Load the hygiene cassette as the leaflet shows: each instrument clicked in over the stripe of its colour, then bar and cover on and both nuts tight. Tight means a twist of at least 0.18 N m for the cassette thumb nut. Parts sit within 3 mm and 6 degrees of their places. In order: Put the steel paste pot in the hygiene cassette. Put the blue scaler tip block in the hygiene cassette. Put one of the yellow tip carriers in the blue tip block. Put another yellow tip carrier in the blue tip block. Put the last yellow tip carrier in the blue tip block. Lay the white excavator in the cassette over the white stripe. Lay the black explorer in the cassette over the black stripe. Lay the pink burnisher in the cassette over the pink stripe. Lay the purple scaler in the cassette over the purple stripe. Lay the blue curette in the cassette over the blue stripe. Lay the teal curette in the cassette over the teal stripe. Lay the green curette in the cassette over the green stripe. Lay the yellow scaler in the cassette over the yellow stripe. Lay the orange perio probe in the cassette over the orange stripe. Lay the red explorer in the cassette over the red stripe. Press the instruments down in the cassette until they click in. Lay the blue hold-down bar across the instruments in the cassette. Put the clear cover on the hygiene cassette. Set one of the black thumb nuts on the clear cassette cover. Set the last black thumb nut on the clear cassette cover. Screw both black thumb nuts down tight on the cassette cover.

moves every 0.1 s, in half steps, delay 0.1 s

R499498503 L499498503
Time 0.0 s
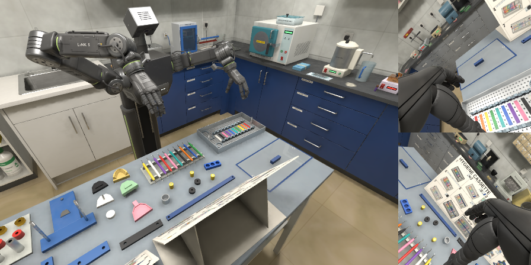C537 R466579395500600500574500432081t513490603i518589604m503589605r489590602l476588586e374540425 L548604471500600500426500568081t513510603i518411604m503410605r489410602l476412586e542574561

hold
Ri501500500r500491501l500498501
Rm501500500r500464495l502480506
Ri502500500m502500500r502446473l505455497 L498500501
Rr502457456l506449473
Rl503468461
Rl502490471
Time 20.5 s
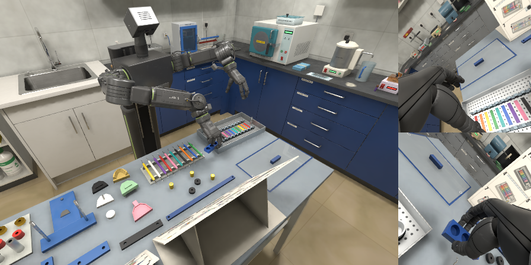C537 R520639419500600499576499435023t513520604i520556605m505556605r492534548l482534544e432573413 L548604471500600500426500568081t513510603i518411604m503410605r489410602l476412586e542574561

R488498577500420500500
R488498576500420500500
R487500574502422499500
R487500574502422499500
R488500576502422499500r500501499l500501499
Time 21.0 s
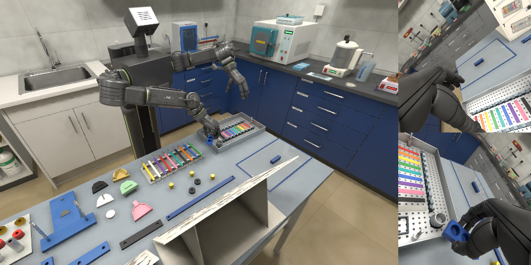C537 R518639433500600499598500482023t513520604i520556605m505556605r492534548l482534544e428573411 L548604471500600500426500568081t513510603i518411604m503410605r489410602l476412586e542574561

R490500577502420499500
R491500578502422499500e513524501
R492504580502426499500e521530504
R492510580502432499500e527530508
R490524581502448499500e531530510
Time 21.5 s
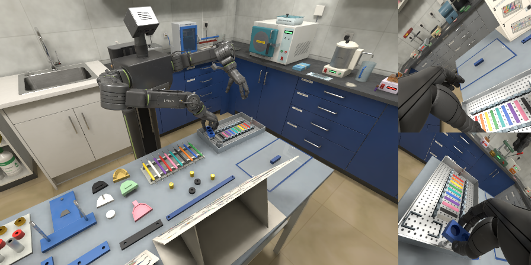C537 R517639448500600499594500533023t513520604i520556605m505556605r492535547l482535543e429576410 L548604471500600500426500568081t513510603i518411604m503410605r489410602l476412586e542574561

R490536577502464499500
R490540566500480500500
R491536548
R491524530
hold
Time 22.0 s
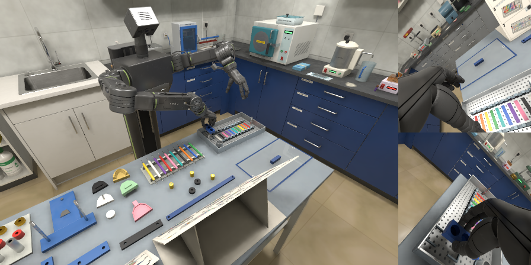C537 R515645462501600499583500555023t513520604i520556605m505556605r492535547l482535543e434580412 L548604471500600500426500568081t513510603i518411604m503410605r489410602l476412586e542574561

hold
hold
hold
R497506499493500505500
R497512499486500513500
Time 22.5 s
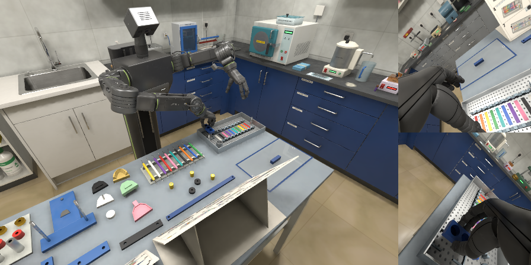C537 R515647463501600499583500555023t513520604i520556605m505556605r492535547l482535543e435581413 L548604471500600500426500568081t513510603i518411604m503410605r489410602l476412586e542574561

R498516496479498516500
R498518495479498516500
R498524496483498512500
R498528496
R499526498
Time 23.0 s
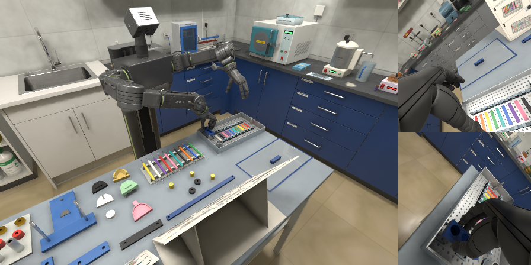C537 R515651462491599487582514555023t513520604i520556605m505556605r492535547l482535543e440579417 L548604471500600500426500568081t513510603i518411604m503410605r489410602l476412586e542574561

R498520501
R498514501
R496510502
R493506505
R490502507500502500500
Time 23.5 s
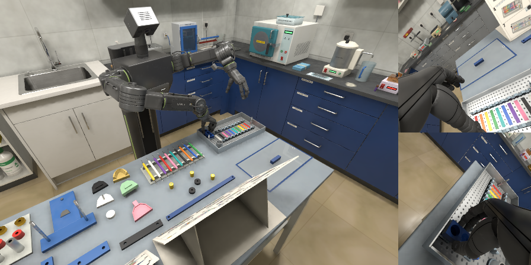C537 R515654462491599487582515555023t513520604i520556605m505556605r492535547l482535543e441581417 L548604471500600500426500568081t513510603i518411604m503410605r489410602l476412586e542574561

R492502506503502503500
R497500503510502507500
R503502501
R505500502508500503500
R503500501508500494500e496508495
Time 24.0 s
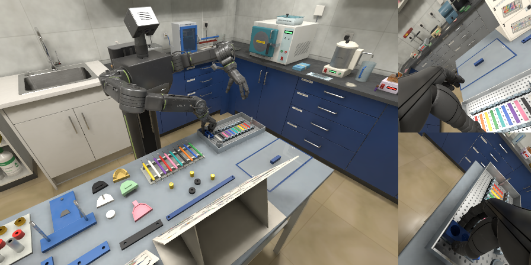C537 R514655463488599490582515555023t513520604i520556605m505556605r492535547l482535543e441582417 L548604471500600500426500568081t513510603i518411604m503410605r489410602l476412586e542574561

R498500501511500486500
R495500498513500479500
R494502496514500478500
R494504496510500483500
R495506498
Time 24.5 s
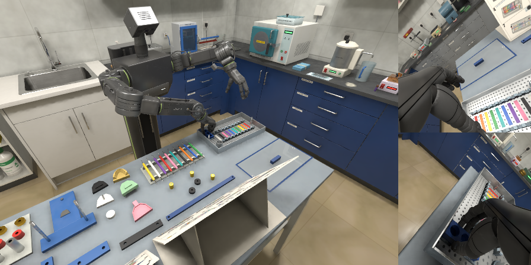C537 R515655463497600498583504556023t513520604i520555605m505556605r492535547l482535543e438584414 L548604471500600500426500568081t513510603i518411604m503410605r489410602l476412586e542574561

R496506500
R497506499
R497504499502500499500
hold
hold
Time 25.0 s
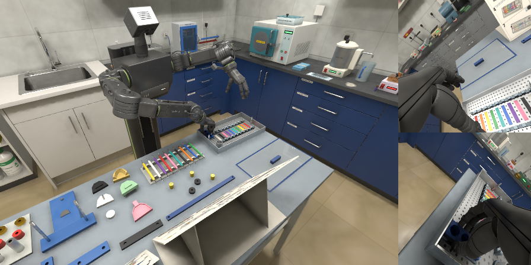C537 R514656462501600500583500556023t513520604i520555605m505556605r492535547l482535543e436586413 L548604471500600500426500568081t513510603i518411604m503410605r489410602l476412586e542574561

R498502501
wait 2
Rt500508498i500497499m500497499
R496500502t500501500i500500501m500499500
R496498502t500499500i500501500m500501500
R496496500t500499500i500502500m500502500
R496488500t500498500i500502500m500503500
R496476500t500498500i500503500m500503500
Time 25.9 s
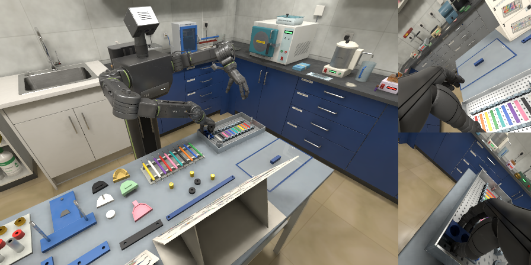C537 R514656462500600500583500556028t513518605i520557606m505557605r492535547l482535543e436586413 L548604471500600500426500568081t513510603i518411604m503410605r489410602l476412586e542574561

R498452496t500497500i500504500m500503500
R500432489500502500500t500499500m500503500r500500501l500499501
R504424461500508500500r500499505l500498504
R505428428500514500500t500501500r500499504l500499503e468474486
R506446386500522500500l501499505e456484480
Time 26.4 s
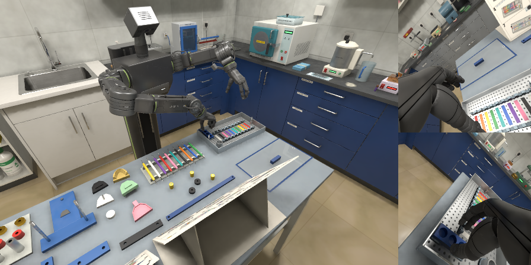C537 R515646459500600500584500554034t513516605i520562606m505562605r492534550l482533545e434582412 L548604471500600500426500568081t513510603i518411604m503410605r489410602l476412586e542574561

R505466358500528500500r500500504e453498477
R505480338500532500500l501500503e453510477
R503488330500532500500r500500504e461518480
R505490325500534500500l500500501e474522485
R508492321500534500500e485522491
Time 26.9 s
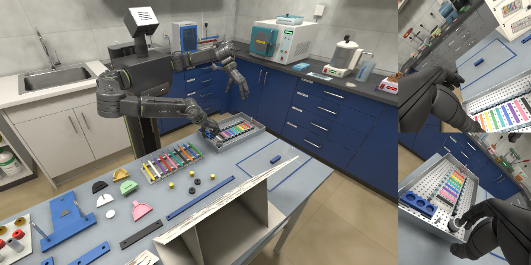C537 R517640431500600500593500538033t513516605i520562606m505562605r492534555l482533549e425581407 L548604471500600500426500568081t513510603i518411604m503410605r489410602l476412586e542574561

R508498321500532500500
R507504328500530500500
R505516344498526501500
R504526365498520501500
R501532399
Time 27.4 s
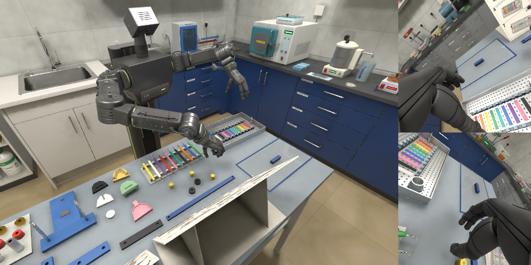C537 R518640398500600501598500519033t513516605i520562606m505562605r492534556l482533550e423587406 L548604471500600500426500568081t513510603i518411604m503410605r489410602l476412586e542574561

R500528430497506499500
R500520461
hold
hold
R498500501
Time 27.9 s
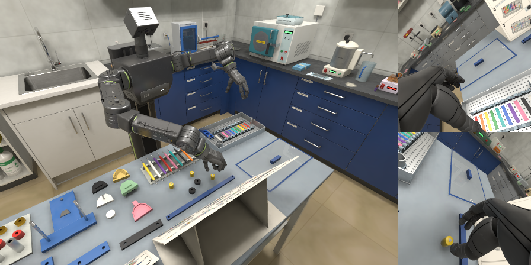C537 R519645386500600501599500515033t513516605i520562606m505562605r492534556l482533550e428592408 L548604471500600500426500568081t513510603i518411604m503410605r489410602l476412586e542574561

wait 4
R499498503
hold
hold
R497510503
R495524504
R495542502
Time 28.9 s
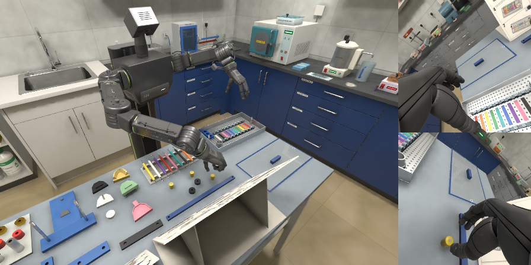C537 R519646386500600500599500515033t513516605i520562606m505562605r492534556l482533550e428593408 L548604471500600500426500568081t513510603i518411604m503410605r489410602l476412586e542574561

R496552502
R498550501e510526509
R498538501e514516507
R496522502e511508504
R496510502e506506504
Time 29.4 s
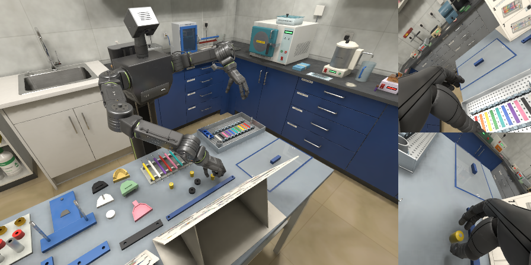C537 R519654386500600501599500515033t513516605i520562606m505562605r492534556l482533550e429597409 L548604471500600500426500568081t513510603i518411604m503410605r489410602l476412586e542574561

hold
hold
hold
Rt500503500i500496500m500497500
Rt500505500i500494500m500495500
Ri500494500m500495500
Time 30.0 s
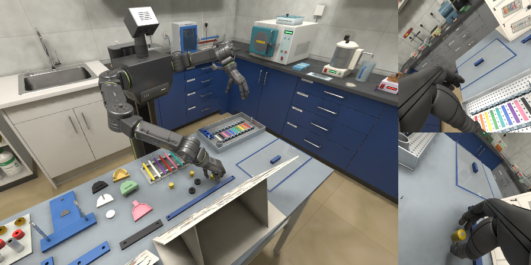C537 R519655386500600500599500515032t513517605i520561606m505561605r492534556l482533550e429597409 L548604471500600500426500568081t513510603i518411604m503410605r489410602l476412586e542574561

Rt499505500i500494500m500495500
Rt499504500i500494500m500495500
Rt500504500i500494500m500495500
R499498503t500504500i500493500m500494500
Rt500505500i500493500m500494500
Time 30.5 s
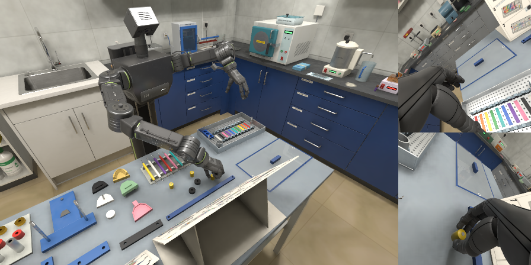C537 R519655386500600500599500515016t512524605i520551606m505553606r492534556l482533550e429597409 L548604471500600500426500568081t513510603i518411604m503410605r489410602l476412586e542574561

R499496503t500500499i499498500m500494500
R497490503t500503499i499496499m500499499
R497480503t501509498i499495498m500497498r500500499
R497456503t502516496i499492497m500496497r500500497l500500498
R497432508t502516495i498492497m500495497
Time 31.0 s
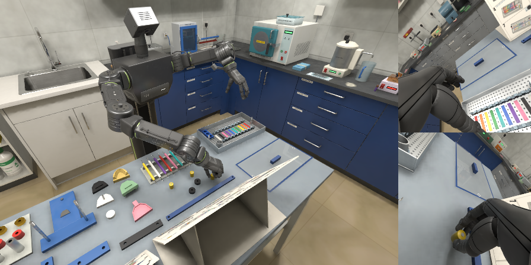C537 R519654386500600500599500515012t512524605i520547606m505549605r492534556l482533550e429597409 L548604471500600500426500568081t513510603i518411604m503410605r489410602l476412586e542574561

R498416529500494500500i498492497m499494497l501500498
R497414558500488500500i498491497r500500498l501501498
R495432598499480498500t502515495m499493497r500500498e476452491
R493456632499474498500t503516495i497490496r499500498l500500498
R493476656501468497500m500492497r499500498l500500498
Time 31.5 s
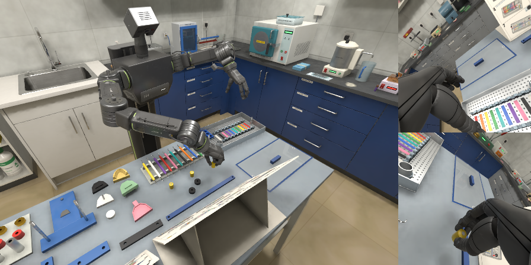C537 R519641393500600500598500519009t512526604i521547606m504549605r492534552l483534547e425589407 L548604471500600500426500568081t513510603i518411604m503410605r489410602l476412586e542574561

R495488666504464498500r500500498
R496496673504464498500e509488505
R498500674504464498500r500501498l500500498e525488511
R499504671504466498500e533486516
R501508664504468498500
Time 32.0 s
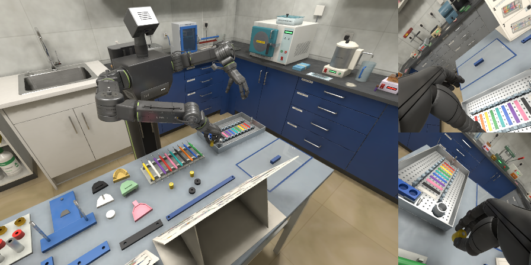C537 R519638424502600500592498540009t512526604i521547606m504549605r492534549l482534544e424584407 L548604471500600500426500568081t513510603i518411604m503410605r489410602l476412586e542574561

R500522647502474499500
R499534625502482499500t502516495r500501499l500501500
R498538593
R496534565502494499500
R497522537
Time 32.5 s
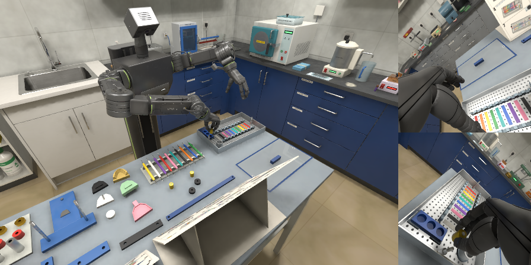C537 R519642451502600501584497554009t512526604i521547606m504549605r492535548l482534543e432583411 L548604471500600500426500568081t513510603i518411604m503410605r489410602l476412586e542574561

hold
hold
hold
hold
R497502503496500506500
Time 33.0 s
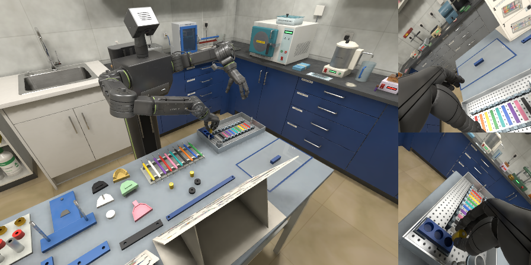C537 R519645455503600502583497555009t512526604i521547606m504549605r492536547l482535543e433584411 L548604471500600500426500568081t513510603i518411604m503410605r489410602l476412586e542574561

R499504503492500512500
R499506503491500519500
R499508503491500519500
R497514503491500515500
R497522503495500509500
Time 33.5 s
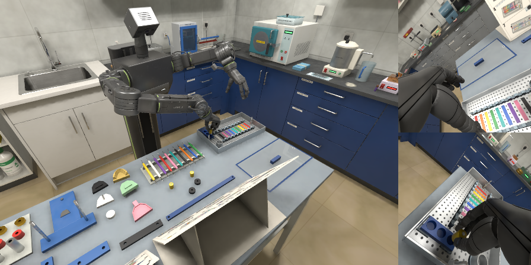C537 R519646456493600498583507555009t512526604i521547606m504549605r492536547l482535543e437583414 L548604471500600500426500568081t513510603i518411604m503410605r489410602l476412586e542574561

R496522502
R498518501
R497512499
R497508499
R498506501
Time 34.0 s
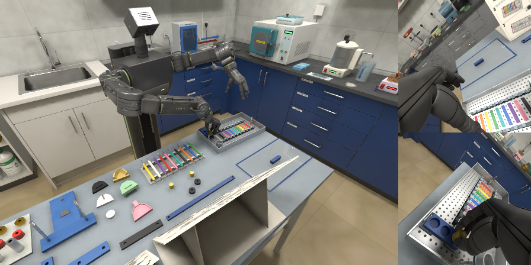C537 R519650456491599496583510555009t512526604i521547606m504549605r492536547l482535543e439584415 L548604471500600500426500568081t513510603i518411604m503410605r489410602l476412586e542574561

R501504502
R499502503504500494500e497502497
R496502500508500488500
R492502497512502482500
R489502494513502479500
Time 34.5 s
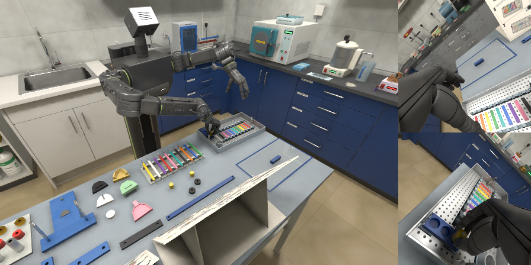C537 R519651456494600498583506555009t512526604i521547606m504549605r492536547l482535543e438585414 L549604471500600500426500568081t513510603i518411604m503410605r489410602l476412586e542574561

R491504495511500484500
R493508499507500490500
R496512500
R496514500
hold
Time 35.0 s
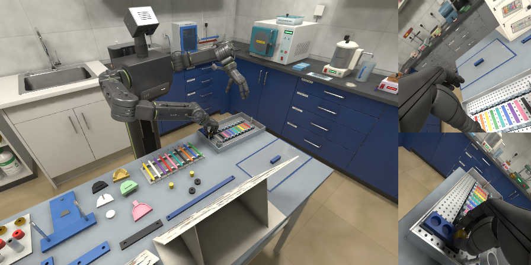C537 R519653455502600504583496555009t512526604i521546606m504549605r492536547l482535543e434588411 L548604471500600500426500568081t513510603i518411604m503410605r489410602l476412586e542574561

hold
hold
hold
R498500501t501508498i499495498m500496498
R498498501t501500500i500499500m500499500
R498496501t500499500i500501500m500501500
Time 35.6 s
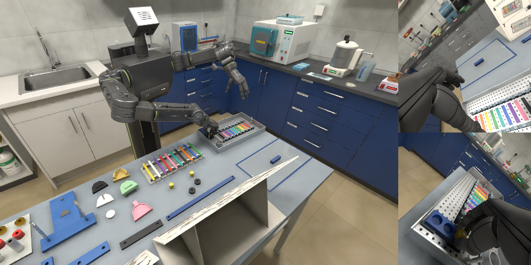C537 R518653455502600504583496555009t512526604i521547606m504549605r492536547l482535543e434589411 L548604471500600500426500568081t513510603i518411604m503410605r489410602l476412586e542574561

R498494501t500499500i500502500m500502500
R498488501t500498500i499502500m500502500
R496480502t500498500i499503500m500503500
R495462498t500493500i499511500m500508500r500500501l500500501
R491444491t500495500r500499505l500499505
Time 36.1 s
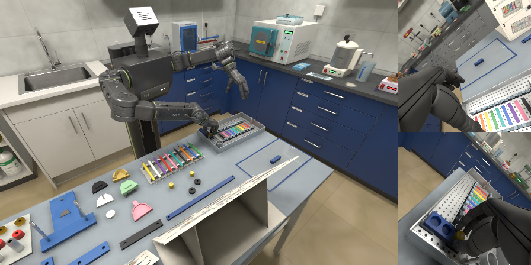C537 R518651455502600504583496555019t512522605i520552606m504554606r492536548l482535543e433588411 L548604471500600500426500568081t513510603i518411604m503410605r489410602l476412586e542574561

R485434465500504500500t500498500i500507500m501505500
R476436436498506501500r500499503l500499502e456476480
R465452402498510501500r500500502l500500501e440484474
R456466377498512501500l500500501e428494471
R450482363498512501500r500500502e426508472
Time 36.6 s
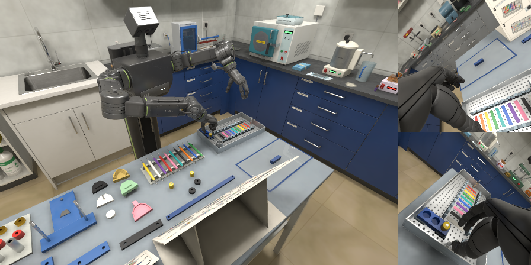C537 R515641445502600503585497552027t512519605i520559606m505559606r492534553l482533547e427584408 L548604471500600500426500568081t513510603i518411604m503410605r489410602l476412586e542574561

R448488354496512502500l500500501e428512475
R447494351497514503500r500499502l501499502e432514480
R448498348497514503500e443520484
R449504352497514503500e453522488
R453510359496512502500e465520491
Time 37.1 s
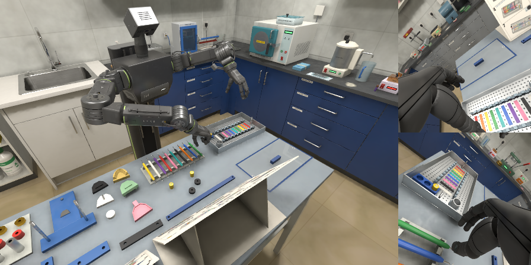C537 R505639416501600502590498544027t512520605i520559606m505559606r492534555l482532550e413585403 L548604471500600500426500568081t513510603i518411604m503410605r489410602l476412586e542574561

R457520373496510502500
R459528389
R469528415498504501500
R477524443
R486514469
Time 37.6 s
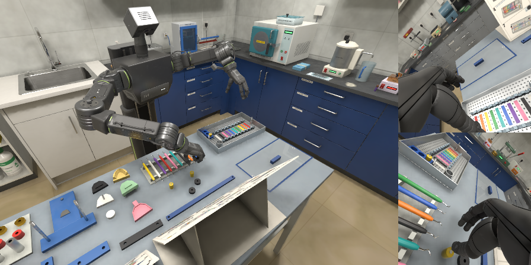C537 R498643394500600501592499540027t512520605i520559606m505559606r492533555l482532550e407590402 L548604471500600500426500568081t513510603i518411604m503410605r489410602l476412586e542574561

hold
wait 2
R498500501
hold
R498502501t501499500i500502500m500502500
R499510498
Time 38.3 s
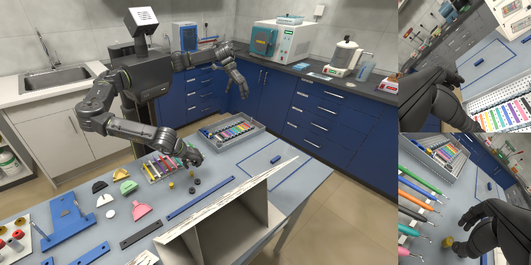C537 R497645391500600500592500539027t512520605i520559606m505559606r492533555l482532550e406591402 L548604471500600500426500568081t513510603i518411604m503410605r489410602l476412586e542574561

R498524496
R498540495t500499500
R498552495
R497546497
R496536502
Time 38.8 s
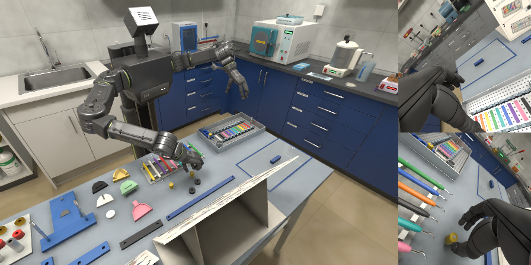C537 R497650390500600500592500539030t513518605i520561606m505561606r492533555l482532550e407594402 L548604471500600500426500568081t513510603i518411604m503410605r489410602l476412586e542574561

R497520503
hold
hold
hold
hold
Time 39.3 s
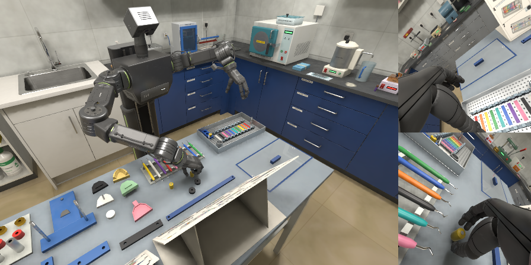C537 R497655390500600500592500539030t513518605i520561606m505561606r492533555l482532550e407597402 L548604471500600500426500568081t513510603i518411604m503410605r489410602l476412586e542574561

Rt500506500i500492500m500494500
hold
Ri500492499m500494499
R498498501t500505500i500492499m500494499
Ri500493500m500494500
Rt500505500
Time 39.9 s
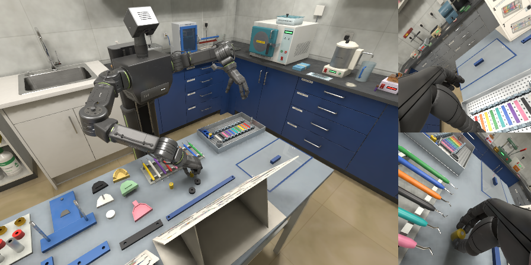C537 R497655390500600500592500539014t513525605i520550606m505552605r492533555l482532550e407597402 L548604471500600500426500568081t513510603i518411604m503410605r489410602l476412586e542574561

R498494501t500500499i499500499m500495500
R496488502m500494500
R497468503t501507498i499494498m500498499e497480499
R499442507t501514497i499491498m500498498r500501498l500501498e499466498
R503420523500498500500t501516496i499491498m499497497r500500497l501500498
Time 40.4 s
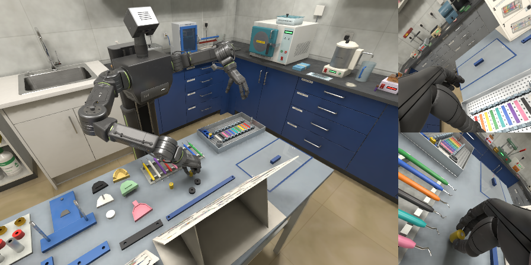C537 R496651390500600500592500539011t513525605i520548606m506548606r492534555l482533550e407594402 L548604471500600500426500568081t513510603i518411604m503410605r489410602l476412586e542574561

R510412548500496500500l501500498
R520424585500492500500t502513496m499495497r500500498l501500498
R530444622501490497500t503513496i498491497m500494497r500500498l500500498
R537464648501488497500t503515496i497490497r500500498l500500498e527468506
R541480661501486497500t503516495i497489496m500494497r500500498l500500498
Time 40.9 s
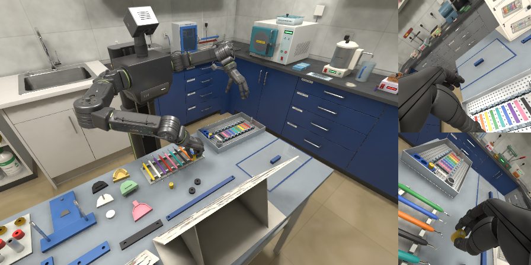C537 R500639403501600500590499543010t512526604i521548606m505548605r492534552l483533547e406588402 L548604471500600500426500568081t513510603i518411604m503410605r489410602l476412586e542574561

R543490667501486497500t503517495r500500498
R543496671504484498500r500500498l500501498
R543500671504486498500t504517495i497489496r500501498e575482521
R543502665503486497500e582482527
R540514653503488497500e584480533
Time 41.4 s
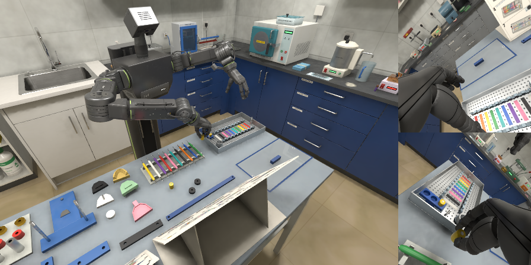C537 R509637435502600501586498551009t512527605i521548606m505548605r492534549l482534544e416583404 L548604471500600500426500568081t513510603i518411604m503410605r489410602l476412586e542574561

R532530637e581492534
R525542609502494499500i497488495m500494498r499501499l500501499e568500531
R518540580
R509530551
hold
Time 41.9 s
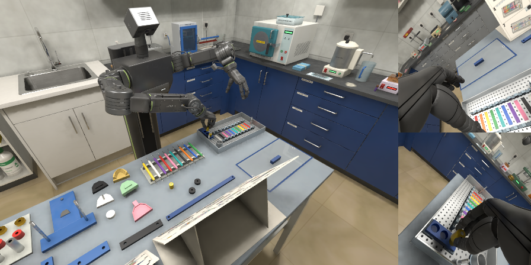C537 R515643458502600501583497555009t512526605i520548606m505548605r491535547l482535543e431581410 L548604471500600500426500568081t513510603i518411604m503410605r489410602l476412586e542574561

hold
hold
R498500501
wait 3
R499502503498500505500
R500504504495500513500
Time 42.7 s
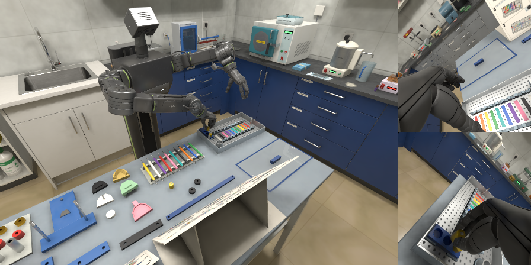C537 R516645460503600502583497555009t512526605i520548606m505548605r491535547l482535543e433581411 L548604471500600500426500568081t513510603i518411604m503410605r489410602l476412586e542574561

R502506505491500519500
R502508505489500520500i497487495m500495498r500501499
R502516504491500515500
R498522501
R496522502
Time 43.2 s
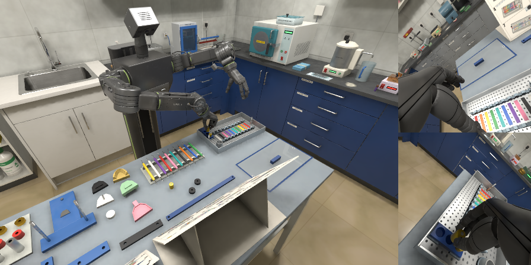C537 R516647460492600497583508555010t512526605i520548606m505548605r491536547l482535543e437581414 L548604471500600500426500568081t513510603i518411604m503410605r489410602l476412586e542574561

R497516499
R497512499
R498508501
R499506503
R502504504
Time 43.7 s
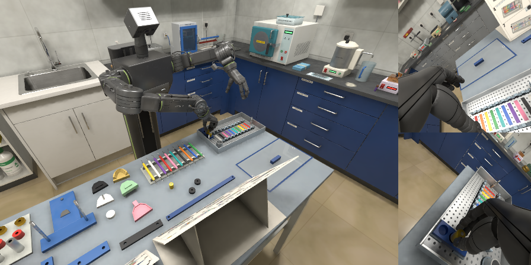C537 R516650460491599496583510555010t512526605i520548606m505548605r491536547l482535543e439582415 L548604471500600500426500568081t513510603i518411604m503410605r489410602l476412586e542574561

R499504503504500494500
R496502500508500488500
R492502497512500482500
R491500495513500481500
R492504497511500484500
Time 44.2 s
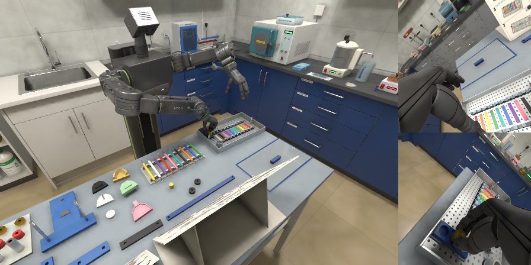C537 R516651460495600499583504555010t512526605i519548606m505548605r491536547l482535543e437584414 L548604471500600500426500568081t513510603i518411604m503410605r489410602l476412586e542574561

R494508496
R496510500
R496512500e503504501
hold
hold
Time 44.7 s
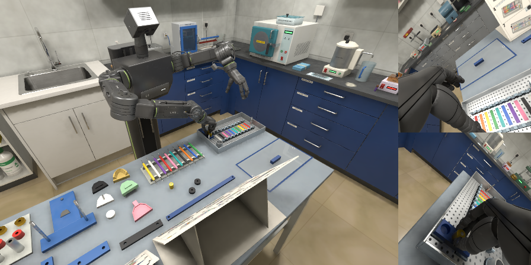C537 R516653460502600504583496555010t513526605i519548606m505548605r491536547l482535543e434586411 L548604471500600500426500568081t513510603i518411604m503410605r489410602l476412586e542574561

hold
hold
R498500501
hold
R498502501t503516495m500496499
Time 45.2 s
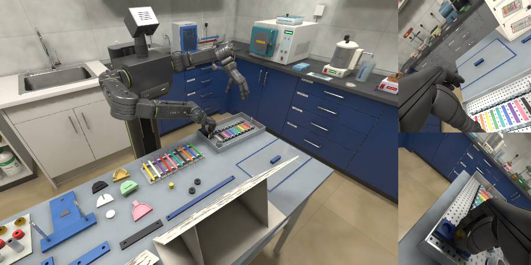C537 R516653460502600504583496555010t512526605i519548606m505548605r491536547l482535543e434586411 L548604471500600500426500568081t513510603i518411604m503410605r489410602l476412586e542574561

R497502499
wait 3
R498500501t501508498i499493498m500498499
Rt499500500i500499500m500499500
R498498501t500499500i500501500m500501500
R496496502t500499500i499502500m500502500
